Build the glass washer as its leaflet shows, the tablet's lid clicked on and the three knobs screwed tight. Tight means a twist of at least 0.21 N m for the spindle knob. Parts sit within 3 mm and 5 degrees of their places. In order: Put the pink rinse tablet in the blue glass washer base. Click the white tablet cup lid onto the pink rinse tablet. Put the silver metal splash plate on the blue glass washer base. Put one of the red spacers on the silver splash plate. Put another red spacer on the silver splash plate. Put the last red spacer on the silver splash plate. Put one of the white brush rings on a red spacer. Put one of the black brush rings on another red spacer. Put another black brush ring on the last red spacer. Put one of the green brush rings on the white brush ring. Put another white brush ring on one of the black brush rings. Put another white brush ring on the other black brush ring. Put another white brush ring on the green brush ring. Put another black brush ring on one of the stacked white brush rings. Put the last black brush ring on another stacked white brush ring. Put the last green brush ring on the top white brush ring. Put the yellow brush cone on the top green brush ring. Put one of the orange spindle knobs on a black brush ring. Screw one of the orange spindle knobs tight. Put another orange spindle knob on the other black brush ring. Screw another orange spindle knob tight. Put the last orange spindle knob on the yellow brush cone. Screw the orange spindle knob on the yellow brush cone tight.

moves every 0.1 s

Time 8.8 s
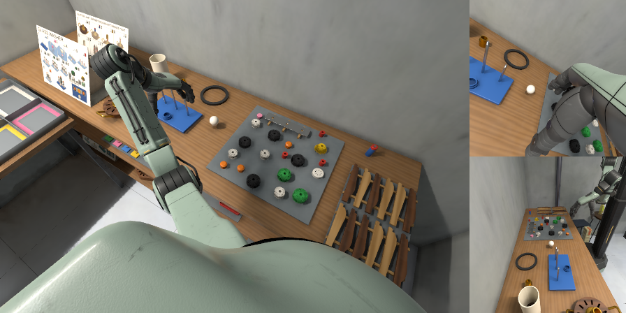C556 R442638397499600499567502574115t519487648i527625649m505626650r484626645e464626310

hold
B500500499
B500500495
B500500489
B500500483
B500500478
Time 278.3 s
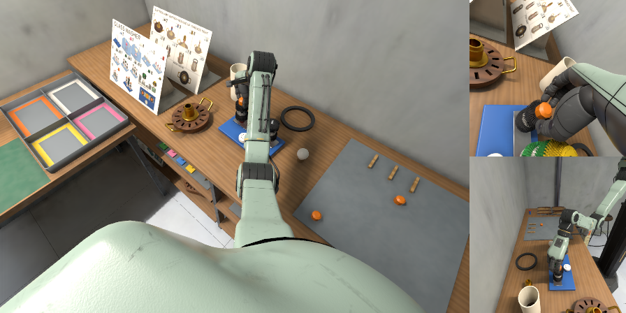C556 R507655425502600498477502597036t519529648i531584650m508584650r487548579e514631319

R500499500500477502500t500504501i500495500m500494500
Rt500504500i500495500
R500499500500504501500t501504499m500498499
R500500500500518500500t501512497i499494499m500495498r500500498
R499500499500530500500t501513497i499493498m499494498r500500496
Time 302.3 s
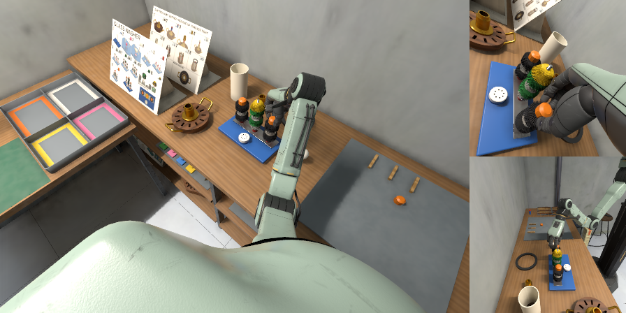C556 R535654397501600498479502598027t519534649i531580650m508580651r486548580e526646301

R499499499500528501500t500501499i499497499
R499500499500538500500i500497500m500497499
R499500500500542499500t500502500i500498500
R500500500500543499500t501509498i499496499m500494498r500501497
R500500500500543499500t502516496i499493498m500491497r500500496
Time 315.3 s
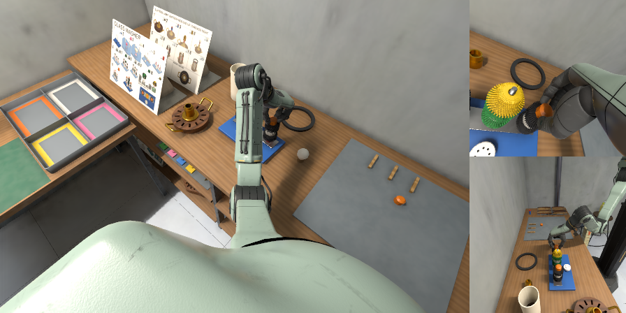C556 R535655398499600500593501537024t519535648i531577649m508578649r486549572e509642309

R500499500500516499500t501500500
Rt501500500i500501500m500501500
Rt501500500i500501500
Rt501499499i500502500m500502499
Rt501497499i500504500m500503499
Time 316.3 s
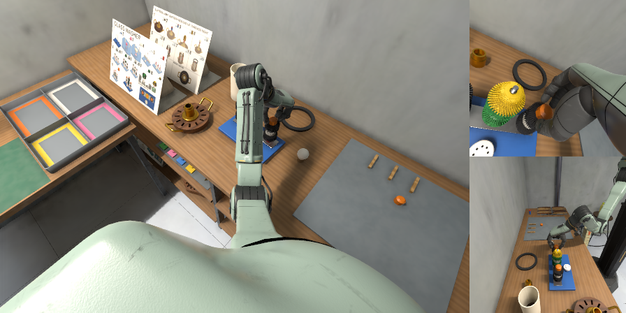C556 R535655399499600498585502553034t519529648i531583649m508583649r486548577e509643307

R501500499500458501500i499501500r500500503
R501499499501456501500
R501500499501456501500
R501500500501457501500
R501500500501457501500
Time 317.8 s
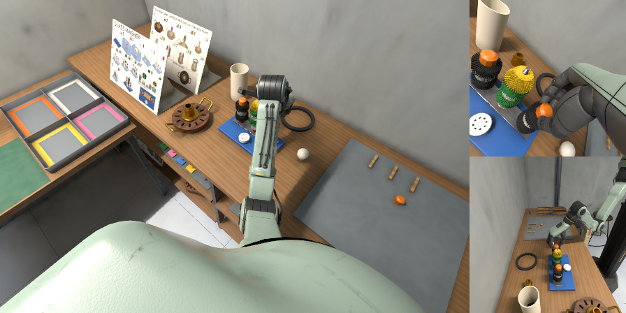C556 R535654398499600499560502580023t519536648i531578649m508578649r486548575e516648301

R500499501499544499500t503522493i498490497r500500497
R500499501499544499500t502519495i499492498m500491497
R500499501500538499500t501508498i499497499m500496499r500500501
R500499500500528499500t500500499i500501500m500501500r500500502
R500499500499508499500t500499500
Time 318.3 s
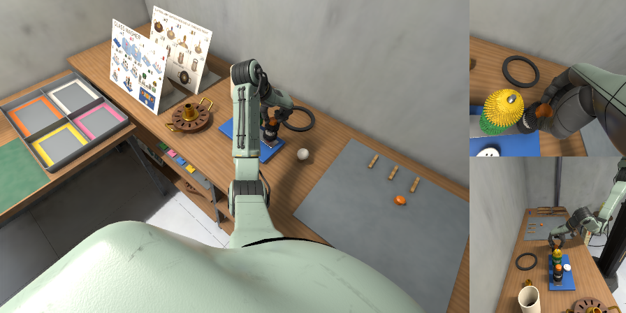C556 R535654398498600499596502527026t519534648i531579649m508579649r486548575e508640310

R500499500499488500500i500501500m500501500
R501499500500472500500i500501500
R501500499500462500500t500499500i500502500m500502500
R501500499500458500500t500499500m500503500
R501500500501457500500i500501500
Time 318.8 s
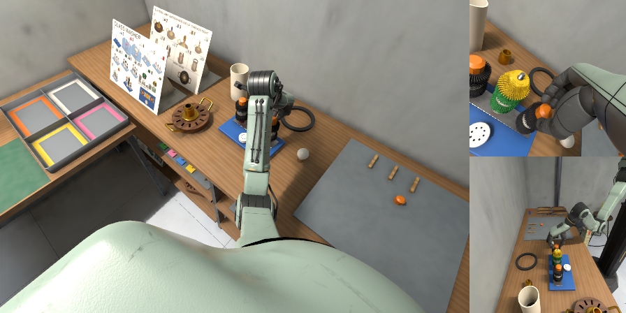C556 R535654399500600498562502579030t519532648i531582649m508582649r486548575e513646303

R501500499501457501500i500499500m500500499
R501500499500457501500m500499500
R501500500500457501500m500499500
R501500500501461501500t500502500i500500501m500500501r500500505
R501501500501469501500i500498501m500497501
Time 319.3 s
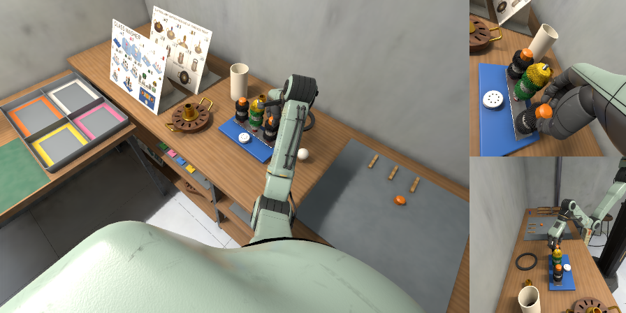C556 R535654398502600499488502599030t519532648i531581650m508582649r486548578e524647301

R501500500500482501500t500499501i500497501
R500500500500502501500t501505499i500498499m500499499r501500500
R499501500500520501500t502515496i499495498m500496498r500500497
R499501500500534501500m500496498r500500496
R499500500500541500500t502517495i499493498m500494498
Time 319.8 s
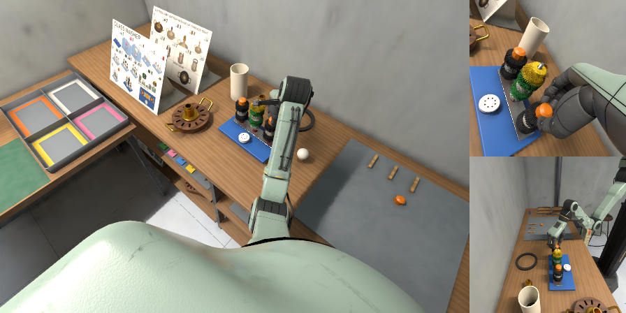C556 R535655398500600498508502600024t519535648i530579649m508578649r486548577e523648300

R499500501500543499500t503520494i499491497m500493497r500500497
R499499502500543499500t503520494i499490497r500500497
R499499502500544499500t504522493i499489497m500491497r500500497
R499499501500544499500r500501497
R499499501500543500500t503519495i499492498m500493498
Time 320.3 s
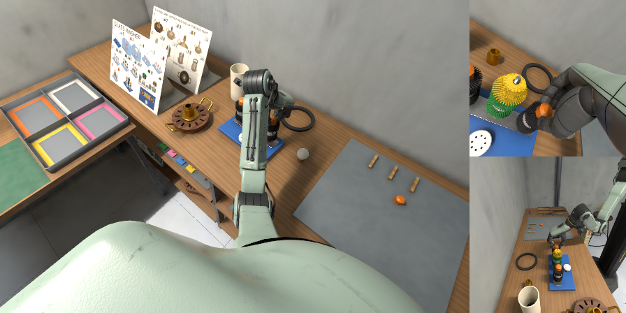C556 R535655398498600499584502555023t518536648i531578649m508578648r486549572e511646304

R499499501499536500500t501508498i499496499m500497499r500500499
R499499501499527499500t500499500i499500500m500500499r500499502
R500499501500508499500i500501500
R500499500500488499500t501499500i500501500m500501500
R500499500499472500500t501499500i500501500m500501500
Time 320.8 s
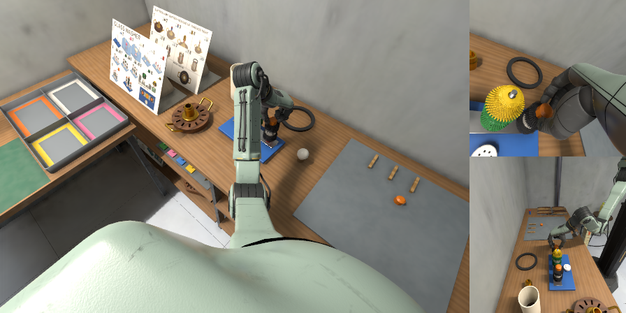C556 R535655398499600499593501536027t518534648i531579649m508579648r486548573e508642309

R500499500499462500500t500498500i500502500m500502500
R500500500500458500500m500502500
R501500499501457501500i500501500
R501500499501457501500t500498500r500500501
R501500499500457501500t501498500i500501500r500500503
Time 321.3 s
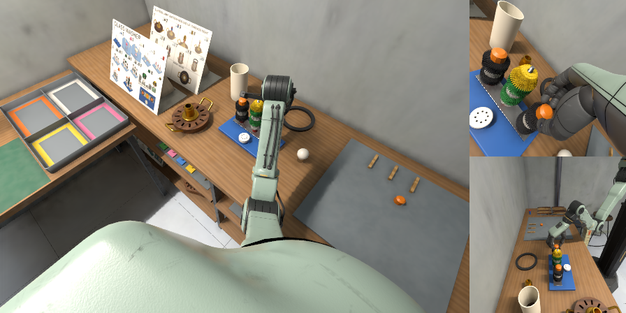C556 R535654398501600498532502595031t518531648i531581649m508582648r486548574e517648300

R501500499500457501500t501498500i500502500m500501501r500500504
R501500500500460501500t501502501i500499501m500500502r500500505
R501500500500469501500t501503501i500497501m500497501
R501499500500483501500i500496500m500496500
R501500499500502501500t501506499i499496499m500496499
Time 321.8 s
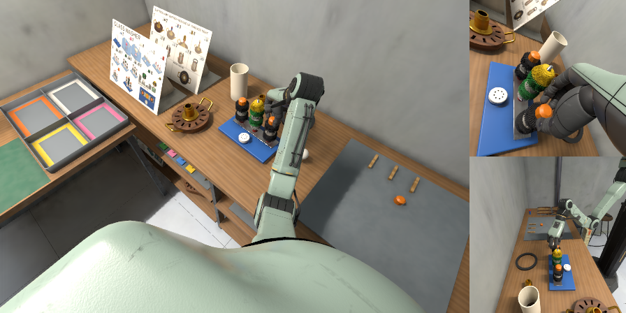C556 R535654398502600498480502598028t520532649i531579650m508579650r486548580e526646302

R500500499500520501500t501515496i499493498m500493498r500500497
R499500499500534501500t501515496
R500500500500541500500t502515496i499493498m500493497r500500496
R500500500500543499500t502513496r500500496
R500500500500544499500t502512497m499493498
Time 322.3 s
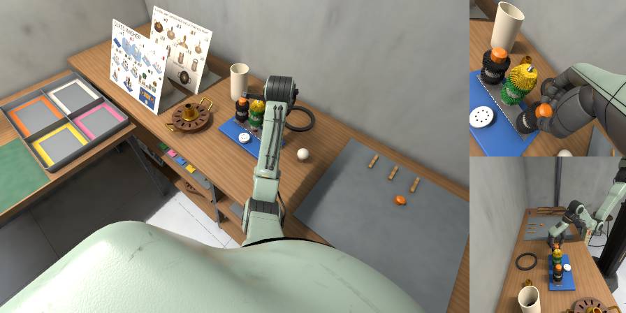C556 R535654398499600498539502592024t519535648i531578650m509578649r486548575e518648300

R500500501500544499500m499494498r500500497
R500500501499544499500r500501497
R500500500499543500500t502510498i499495499m500495499
R500500500500536499500t501504499i500498499m500498499r500499500
R500500500499526499500t500500499i500501500m501500500r500499502
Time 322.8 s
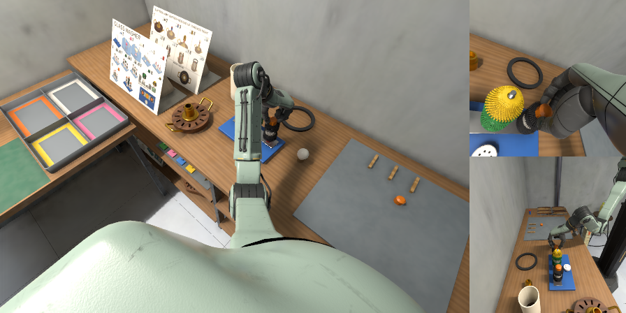C556 R535654398498600500593502536024t519534648i531578649m508578649r486549571e509642309

R500500500499508499500t500499500m500501500
R500500500500488500500i500501500m500501500
R500500499500472500500t500499500i500501500m500501500
R501500499500462500500t500498500i500502500m500503500
R501500499500457500500t500497500i500503500m500504500
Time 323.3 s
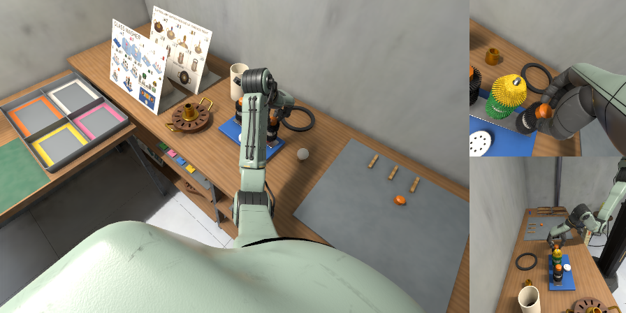C556 R535655398499600498574502567030t519532648i531580649m508581649r486548573e511645305

R501500499500457500500m500503500r500500501
R501500499500457501500t500498500r500500504
R501500500501457501500i500501500r500500505
R501500500501457501500r500500504
R501499500500460501500t500502500i500499500m500498500r500500503
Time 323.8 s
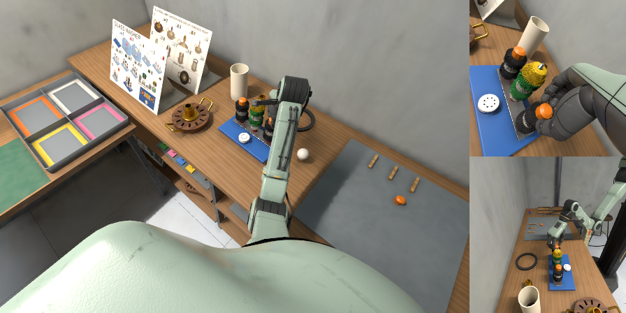C556 R535655398502600498501502600034t519530648i531583649m508583649r486548578e522648300

R500499500500468501500t500504500i500497500m500496500
R500500500500482501500m500496500
R500500500500502501500t500503500i500497500m500497500
R499499499500521501500t501505499i499498500m500498499
R499500499500534501500t502519495i498492498m500492497r500501497
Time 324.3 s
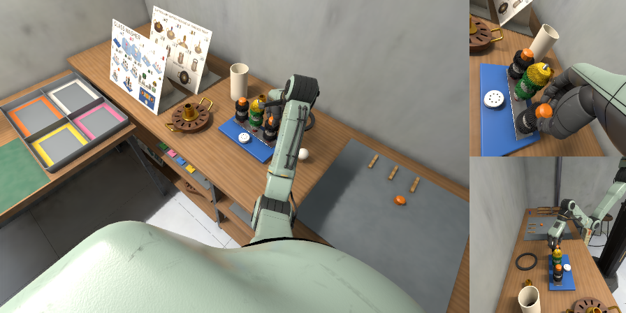C556 R535654398501600498493502600027t519533648i531579650m508580650r486548579e524647300

R499500500500541500500t504531489i498486496m499485494r500500496
R500499500500543499500t503528490
R500500501500543499500t503526491r500500497
R501500501500544499500t502523493i498488497m500487496r500500497
R501500501500544499500t502520494i498490498m500490497r500500497
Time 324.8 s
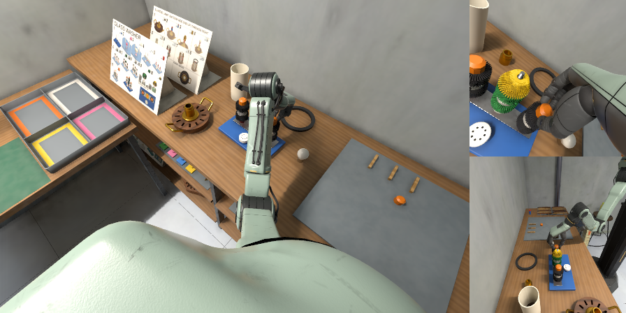C556 R535655398498600499568502574022t519536648i531578649m508578649r486549574e514647302

R501500501499543499500t501515496i499493498m500493498r500500497
R500500500499536499500t501507498i500497499m500497499r500501500
R500500500499527499500t500501500i500500499m500500499r500500502
R501500500500515500500t500500499i500501500m500501500
R501500500500505500500i500501500
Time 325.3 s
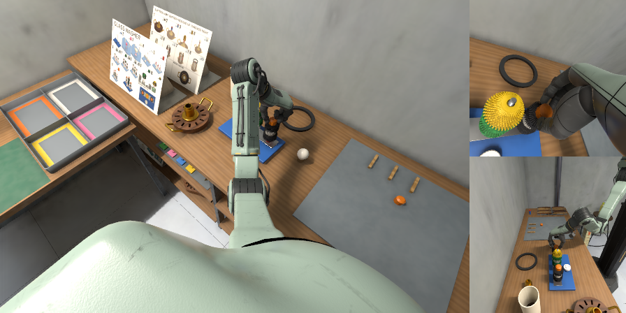C556 R535655398498600500597502523026t519534648i531578649m508579649r486549574e508640311

Rt501500500i500502500m500501500
Rt501499500i500503500m500502500
R500500500500499500500t501498500i500504500m500503500
R500500500500492500500i500502500
R500501499499483500500
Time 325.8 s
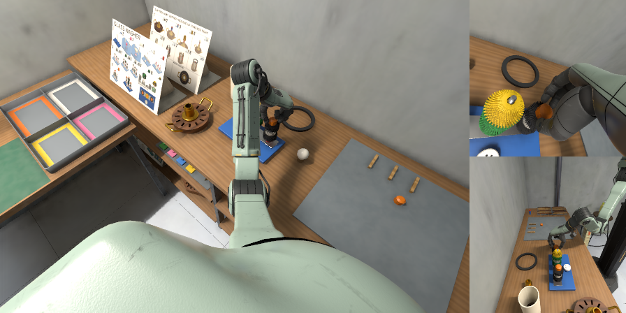C556 R535655398499600499595502531032t520531648i531582649m508582649r486548574e508640310

R500501499500472500500t500498500m500501500r500500503
R500500500500462500500i499501500m500501500r500500504
R501500499500458500500t500498501r500500504
R501499499501457501500
R501499499501456501500r500500502
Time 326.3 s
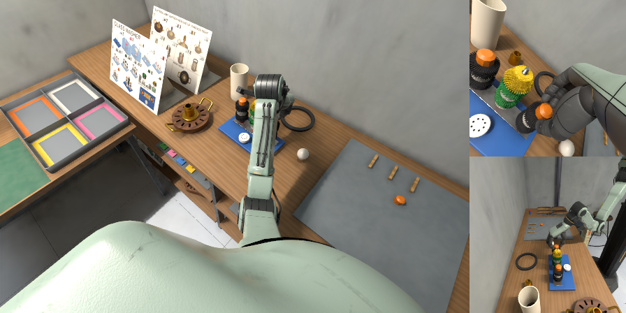C556 R535655398500600498548502587035t519529649i530583649m508583650r486548579e515648301

R501500500501457501500m500501500
R500500500500457501500
R500500500500460501500t500503500i500499500m500498500
R501500500501469501500t500505500i500497500m500496500
R501499500501483501500t500505500i500497501
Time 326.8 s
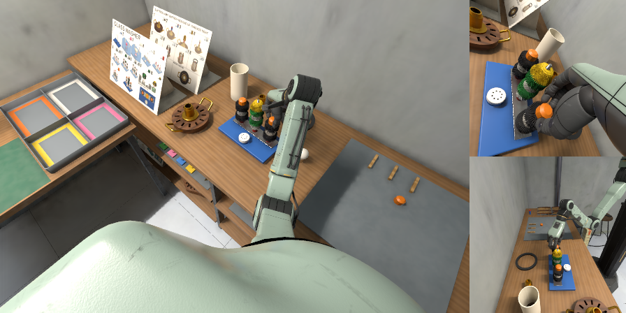C556 R535655398502600499484502599032t520531649i530582649m508582650r486548580e526646301

R500499500500502501500i500497500m500496500
R499499500500520501500t500501500i500501500m501500500
R498500500500533500500t501510498i500497499m500497499r500500498
R498500500500541500500t502519494i499493498m500493497r500500496
R499500501500543500500t503522493i499490498m499491497
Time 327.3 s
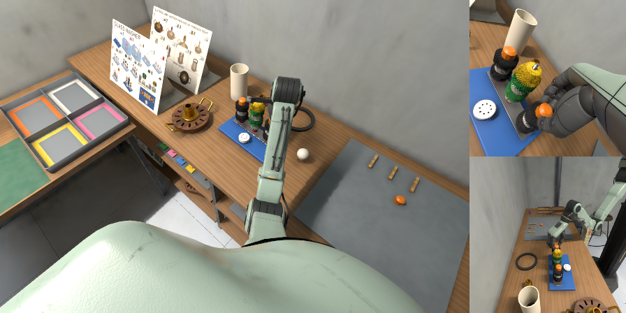C556 R535655398500600498532502595024t518536648i530579649m508579649r486548577e520648300

R499500502500543499500t503519494i499492498r500500496
R499499502500544499500i499491498m500491497r500500497
R500499502500545499500t503518495i499493498m500493498r500500497
R500499502499544499500t502514496i499494498m500494498r500500498
R500499501499536499500t501506499i500498500m500498500r500501500
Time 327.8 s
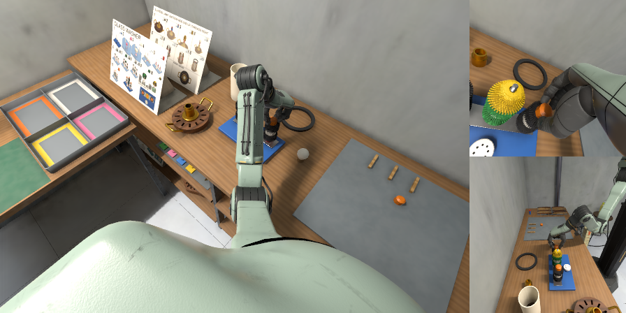C556 R535655398498600499588502547024t518535648i531579649m508578649r486548573e510643307

R500499501500525499500t501500500i500501500m499500500r500500502
R500499501500506500500t501500500m500501500
R500499501500487500500t501500500i500501500
R500500500500472500500t500500499i500501500m500501500
R500500500500462500500t500498499i500503500m500503499
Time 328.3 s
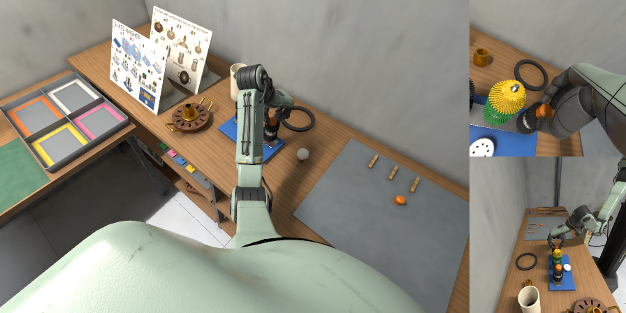C556 R535655399499600498583502555028t519533648i531580649m508580650r487548575e510643307

R501500499500458500500m500503499
R501501499500457500500t500498500i500501500
R501501499500457501500
R501500499501457501500t500498501i500500501m500500501r500500502
R501500499501457501500t501498501m500501501r500500504
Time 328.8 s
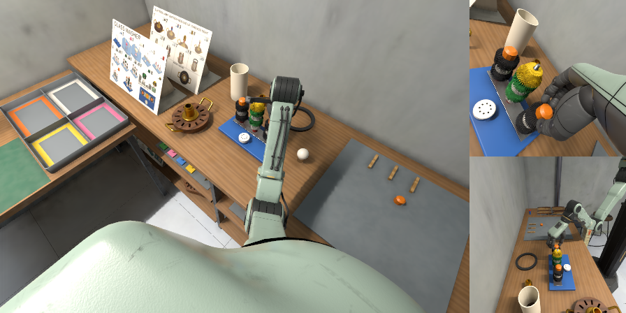C556 R535655398501600498515501599033t518530648i531582650m508583649r487548576e520648300

R501500499500461501500t501502501i500499500m500499501r500500505
R501500500500470501500t501505500i500495499m500496500r500500503
R501500500500485501500i500496500
R500500500500504501500i500499500m500499500
R499500500500521501500t501511497i499496499m500497499r500500498
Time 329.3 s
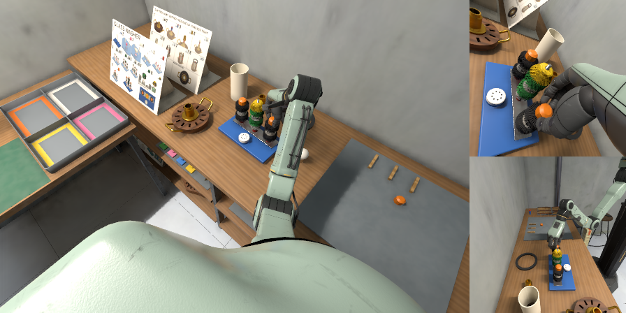C556 R535655398501600499489501599027t519533649i531579650m508580649r486548580e526646301

R499500499500534500500t501517495i499493498m500494498r500500496
R499500500500541500500t502518495i499493498
R499500501500544500500t503517495i499492497m500494497r500500496
R500500501500544499500r500500497
R500500501500544499500i499491498m500493498r500500497
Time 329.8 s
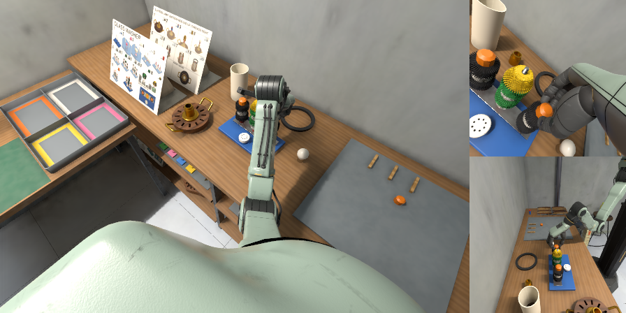C556 R535655398499600499563502578023t518536648i531578649m508578648r487548574e515648301

R500499501499544499500t503519495i499490498m500493498r500501497
R500499501499543499500t503516496i499492498m500494498
R500499501500535499500t501506499i499497499m500498499r500500501
R500499501500524499500t500500499i500501500m500500499
R500499500500506499500t500499500m500501500
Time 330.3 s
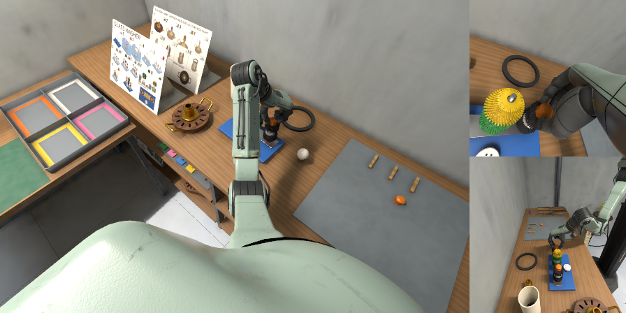C556 R535655398499600499596501528026t518534648i531579650m508579649r487549573e508641310

R500499500499487500500i500501500m500501500
R501499500499472500500t501500500i500501500m500501500
R501500499500462500500t500499500i500503500m500502500
R501500499501458500500i500502500
R501500499500457501500t500499500i500500499
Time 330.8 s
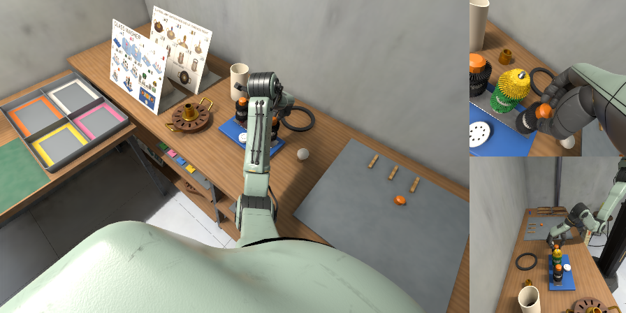C556 R535655398500600498561501579030t518533648i531582650m508581649r487549573e513647303

R501500499500457501500
R501500500501457501500t500498500i499500500r500500502
R500500500501457501500i500501501m500501500r500500503
R501500500500461501500t501502500m500499501r500500506
R501500500500470501500i500497501m500497501
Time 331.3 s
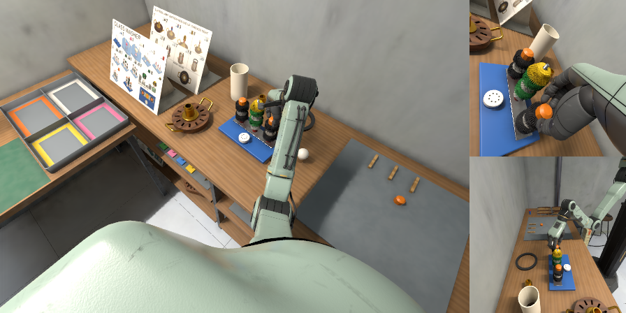C556 R535655398502600498493502600031t518531648i531582650m508582649r487549577e524647300

R500500500500485501500
R500500500500504501500t501506499i499498499m500498499
R499500500500521501500t501516496i499494498m500495497r500500497
R499500500500534500500t502519495i499493498m500493497
R499500500500541500500t504523493i499491497m500491497r500500496
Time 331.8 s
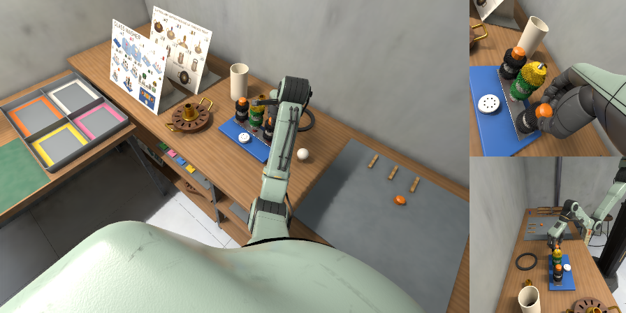C556 R535655398500600498517502599024t518536648i531578649m508578649r487549577e522648300

R499500501500544500500i499491497r500500497
R499500502500544499500i498489497m499490497r500500497
R499500502500544499500t504520494i498490498r500500497
R499500502500543499500t504520494m499492497r500501497
R500500502499542499500t503515496i499493498m500494498
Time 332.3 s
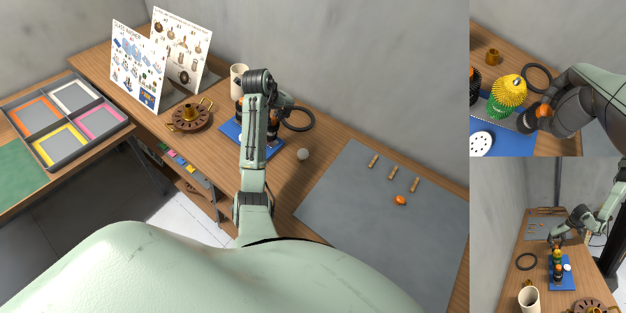C556 R535655399499600499580502560023t518536648i530578650m507578649r487549572e511645305

R500500501499536499500t501506499i500497499m500498499r500500501
R499500501499525499500t500500499i500501500m501500500
R499500501500506500500t500499500m500501500
R500501500500487500500i500501500
R500501499500471500500t501500500i500501500m500501500
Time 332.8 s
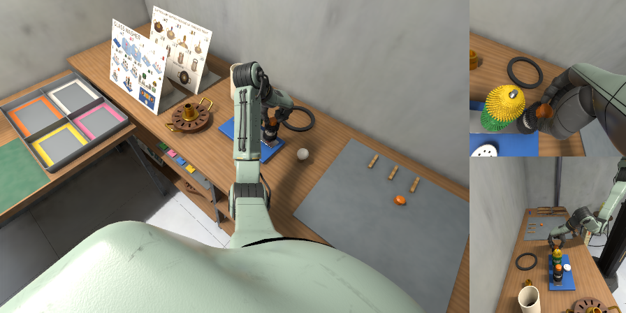C556 R535655399499600499593501536027t518533648i530579650m508579649r487549573e508642309

R500500499500461500500t500498500i500503500m500503500
R500500499500458500500
R500500499500458500500t500498500
R501501499500457501500t501498500m500501500r500499503
R502500499500457501500t501498500i500501500r500499505
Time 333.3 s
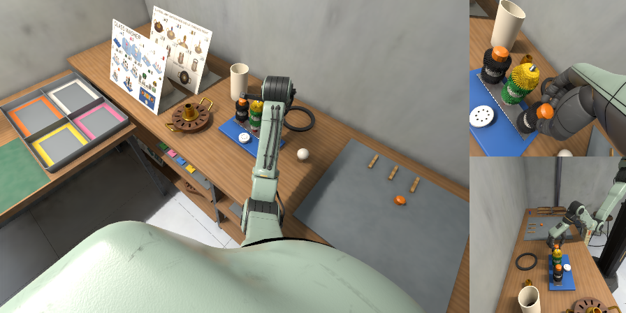C556 R535655398501600497532502595032t519531648i530582650m508582649r487548575e517648300

R502500499501457501500m501501500
R501500500501461501500t501502501i500498501m501498501r500500504
R501500500500470501500t500504501i500496501m500496501
R501500500500485501500i500495500
R501499500500504501500t500504499m500498499
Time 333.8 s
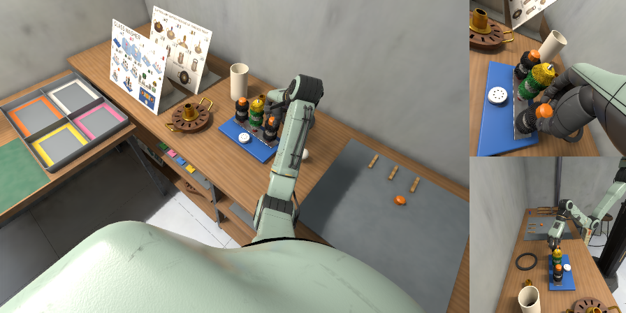C556 R535655398502600499481501598027t519533649i530579650m508579650r487548580e526646301

R500499500500521501500t501510497i500495498m500496498r500501497
R499499500500534500500t501513497i499494498m500494498r500500496
R499499500500541500500
R499499500500544500500t502514497i499493498m500494498r500500497
R499499500500544499500t502512497i499494499r500500497
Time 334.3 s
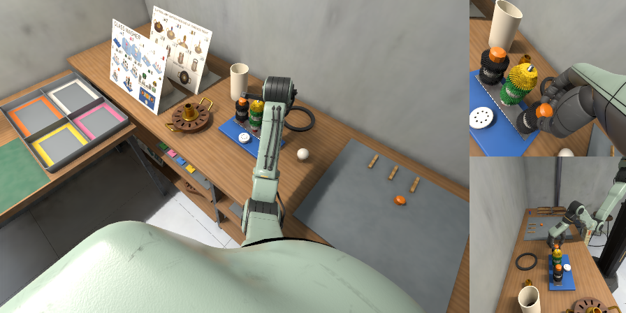C556 R535655398499600498549502587024t519535648i531578650m508579650r487548575e517649300

R500499500500544499500t502509498i499495499m500496499r500500497
R500499500499545499500t502507498i499496499m500497499r500501497
R500499500499544499500t501505499i500497499m500498499r500500498
R500499500500535499500t500502500i500499500m500499500r500500501
R500499500500525499500t499500500i500501500m500501500
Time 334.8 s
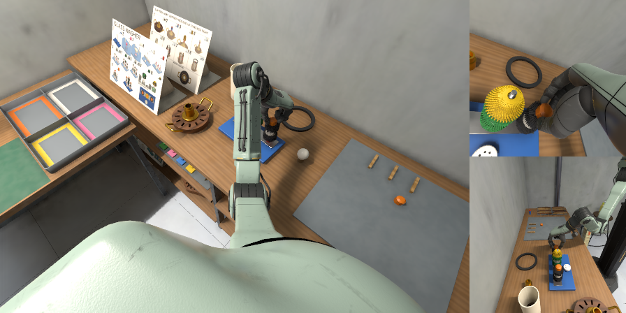C556 R535655398499600499594502534025t519534649i531578650m508579650r487549572e509642309

R500499500499513500500
Rt500500499i500501500m500501500
Rt501499500i500501500m500501500
Rt501497500i500503500m500503500
Rt500496500i500504500m500503500
Rr500500501
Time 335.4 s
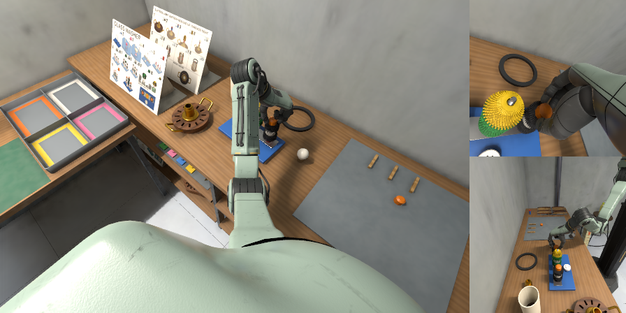C556 R535655398498600499597502523033t519531649i531582650m508583650r487549574e508639311

Rt500498500r500500504
R501500500501495500500r500500505
R501500501501487500500
R500501500500475500500r500500502
R500501500500464500500r500500501
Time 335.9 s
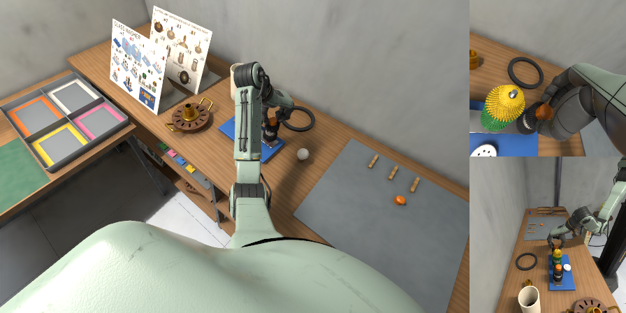C556 R536655399499600499593502538036t519529649i531584650m508583650r487549579e509643308

R500501499500459500500r500500501
R501500499501457500500
R501500499501456501500
R501499499500457501500t501500500
R501499499500457501500
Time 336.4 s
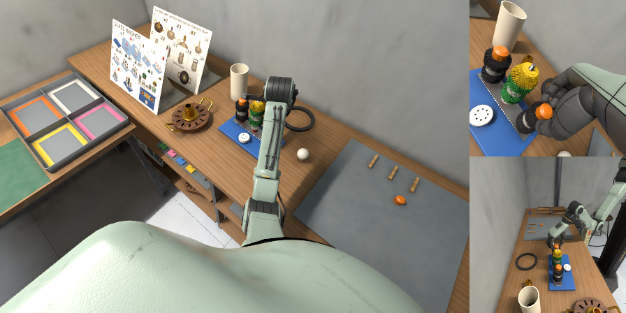C556 R535655398501600498530502596036t519529649i531584650m508583650r487549580e519648300

R500499500501460501500t501502500i500497500m500497500
R501499500501470501500t500505500i500494500m500495500
R501499500500483501500m500495500
R500499501500500501500t500501500i500499500m500499500
R499500500500516501500t501509498i499495498m500496498r500500498
